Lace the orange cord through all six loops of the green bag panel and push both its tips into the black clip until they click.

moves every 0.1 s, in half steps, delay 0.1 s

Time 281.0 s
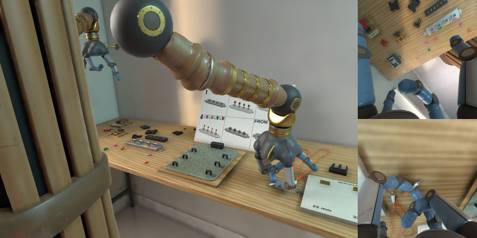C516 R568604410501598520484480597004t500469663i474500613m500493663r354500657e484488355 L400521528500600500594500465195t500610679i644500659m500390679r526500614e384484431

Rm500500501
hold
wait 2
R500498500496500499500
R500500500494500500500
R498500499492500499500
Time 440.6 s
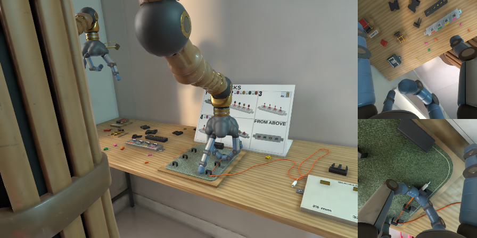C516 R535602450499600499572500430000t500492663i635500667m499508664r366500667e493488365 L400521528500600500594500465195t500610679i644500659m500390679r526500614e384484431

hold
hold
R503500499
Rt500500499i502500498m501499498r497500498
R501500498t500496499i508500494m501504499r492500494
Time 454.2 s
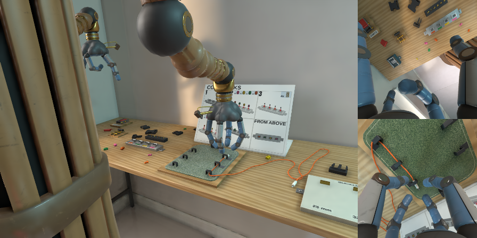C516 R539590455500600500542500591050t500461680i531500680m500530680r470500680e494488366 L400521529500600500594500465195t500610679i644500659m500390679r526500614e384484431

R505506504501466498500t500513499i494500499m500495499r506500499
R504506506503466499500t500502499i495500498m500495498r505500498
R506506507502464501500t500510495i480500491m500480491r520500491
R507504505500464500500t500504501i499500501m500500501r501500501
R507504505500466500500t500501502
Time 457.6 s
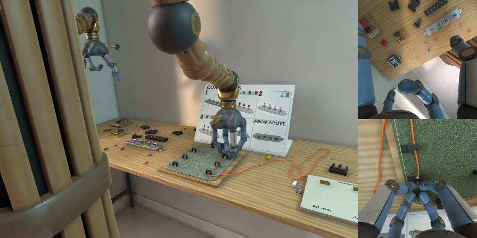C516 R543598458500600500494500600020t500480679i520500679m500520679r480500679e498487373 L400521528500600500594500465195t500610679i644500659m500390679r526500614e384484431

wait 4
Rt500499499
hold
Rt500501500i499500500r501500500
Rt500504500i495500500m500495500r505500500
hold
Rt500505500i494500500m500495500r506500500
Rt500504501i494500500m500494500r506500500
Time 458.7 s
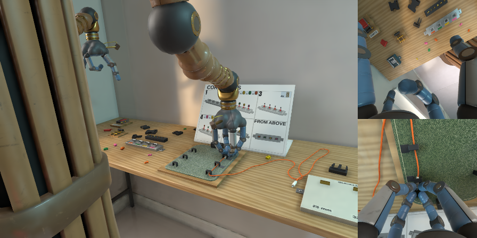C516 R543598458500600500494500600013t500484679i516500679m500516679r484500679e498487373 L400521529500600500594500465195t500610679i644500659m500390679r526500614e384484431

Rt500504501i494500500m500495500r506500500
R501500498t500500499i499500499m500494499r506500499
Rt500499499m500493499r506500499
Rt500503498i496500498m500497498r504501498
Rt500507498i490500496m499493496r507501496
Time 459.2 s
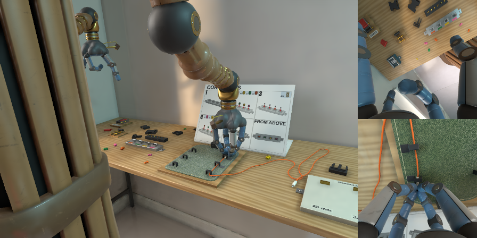C516 R543598458500600500494500600007t500485679i514499679m501511680r490499680e498487373 L400521528500600500594500465195t500610679i644500659m500390679r526500614e384484431

Rt500509497i488501495m499492494r509501494
hold
Ri490500495
hold
Ri491499495
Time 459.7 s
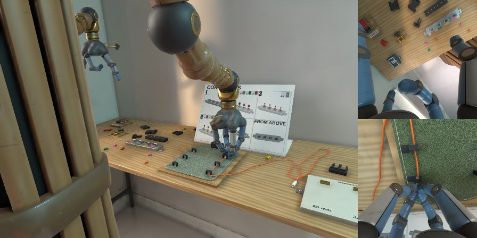C516 R543598458500600500494500600004t500488679i511500679m500512679r490500679e498487373 L400521528500600500594500465195t500610679i644500659m500390679r526500614e384484431

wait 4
R501500498
R500498500
R502498501
R504500501i491500495
R504500501
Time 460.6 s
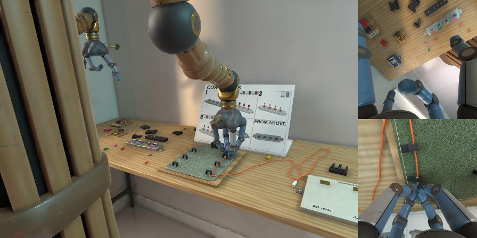C516 R543598458500600500494500600004t500488679i511500679m500511679r490500679e498487373 L400521529500600500594500465195t500610679i644500659m500390679r526500614e384484431

R503500503
R505500504
R507500505t500503500i499500500m500498500r503500500
R507500505t500506500m500495500r504500500
R505500504
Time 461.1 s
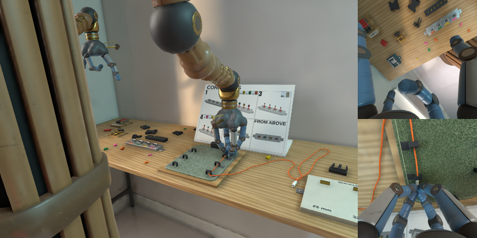C516 R544598459500600500494500600005t500488680i511500679m500512679r490500680e499487374 L400521528500600500594500465195t500610679i644500659m500390679r526500614e384484431

R503502503t500506497i493500497m500493497r508500496
R503502503t500510494i486501494m499487493r513500493
hold
hold
hold
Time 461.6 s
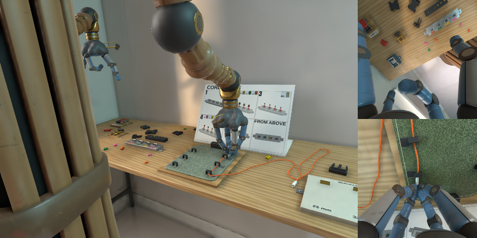C516 R545598460500600500494500600002t500490680i509498680m501511681r490501681e500487376 L400521529500600500594500465195t500610679i644500659m500390679r526500614e384484431

hold
hold
hold
hold
hold
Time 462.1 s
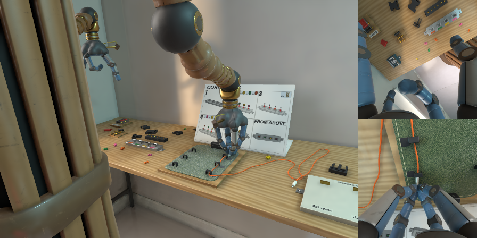C516 R545598460500600500494500600002t500490680i509499680m501512681r490501681e500487375 L400521529500600500594500465195t500610679i644500659m500390679r526500614e384484431

Rr512499493
Rt500505497i495501496m499492495r508499495
Rt500496498i504501498m499501497r498499497
Rt500488500i511501499m499508498r491499498
Rt500490500i511501500m500508499r490499499
Rt500494500m500507500r492500500
hold
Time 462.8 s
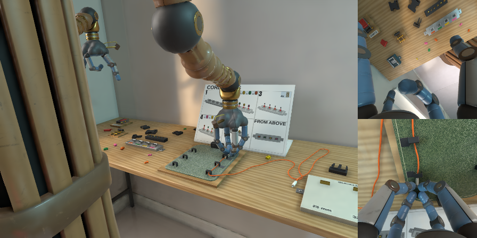C516 R545598460500600500494500600019t500480680i518500678m500518679r482500679e500487375 L400521529500600500594500465195t500610679i644500659m500390679r526500614e384484431

R499498497
hold
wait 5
R499498497
R498498495
R496500494
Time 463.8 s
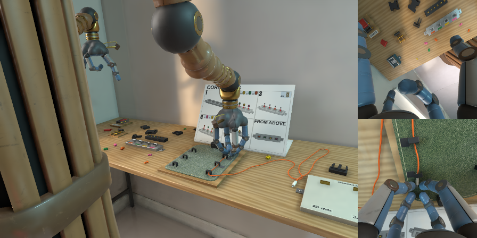C516 R545598460500600500494500600022t500480679i520500679m500521679r480500679e499487375 L400521529500600500594500465195t500610679i644500659m500390679r526500614e384484431

R497500492502502501500
R497498492
R497498492
R498498495
R498498495
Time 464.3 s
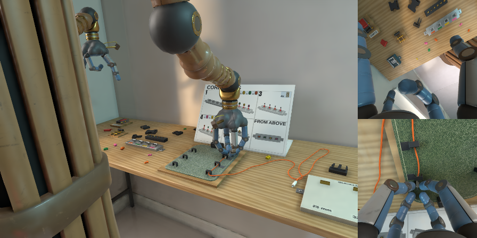C516 R544598459500600500495500600022t500480679i520500679m500521679r480500679e498487373 L400521528500600500594500465195t500610679i644500659m500390679r526500614e384484431

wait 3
R499500497
hold
R497502497
hold
R499500497
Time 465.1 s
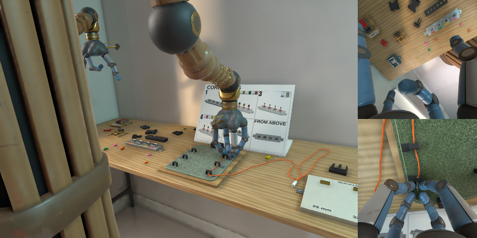C516 R544599458500600500495500600022t500480679i520500679m500521679r480500679e498487373 L400521529500600500594500465195t500610679i644500659m500390679r526500614e384484431

hold
Rt500499500
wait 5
Ri501501500
hold
hold
hold
hold
Rt500499501
R501502498r499500500
Ri500499500
Rt500499501
hold
hold
Rt500505500i495500500m500495500r505500500
hold
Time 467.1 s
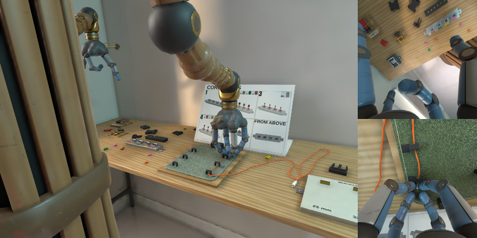C516 R544599458500600500495500600021t500480679i521500679m500520679r479500679e498487373 L400521528500600500594500465195t500610679i644500659m500390679r526500614e384484431

Ri495500500r505500500
Rt500503499i496500498m500496498r504500498
R499502497t500505497i492500496m500492496r508500496
hold
hold
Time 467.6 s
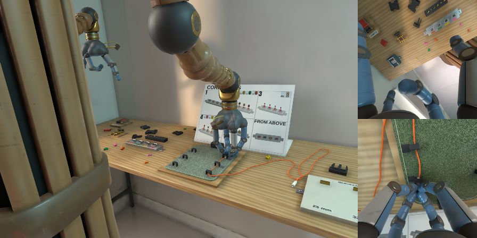C516 R544599458500600500495500600006t500487677i514500677m500512677r487500677e498487373 L400521529500600500594500465195t500610679i644500659m500390679r526500614e384484431

hold
hold
hold
R500498500
hold
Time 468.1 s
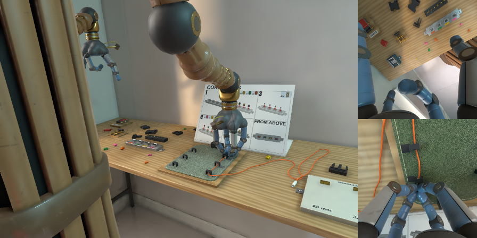C516 R544599458500600500495500600005t500487677i513500677m500512677r488500676e498487373 L400521528500600500594500465195t500610679i644500659m500390679r526500614e384484431

R502498501
R504498501
R505498504
R505500504
R503498503
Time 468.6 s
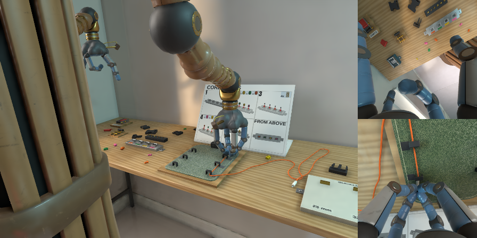C516 R545599459500600500495500600005t500487677i513500677m500511676r488500676e499487374 L400521528500600500594500465195t500610679i644500659m500390679r526500614e384484431

R503498503
R505500504
R506500502
hold
R500500500t500503499
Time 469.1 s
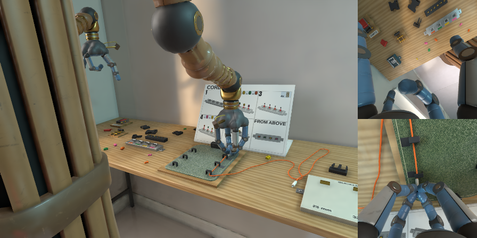C516 R546599460500600500495500600005t500487677i513500677m500511676r488500676e500487375 L400521528500600500594500465195t500610679i644500659m500390679r526500614e384484431

Ri495500497m500495498r504500498
hold
hold
R500500500m500497498
R501500503500498500500t500502499i496501499r503501499
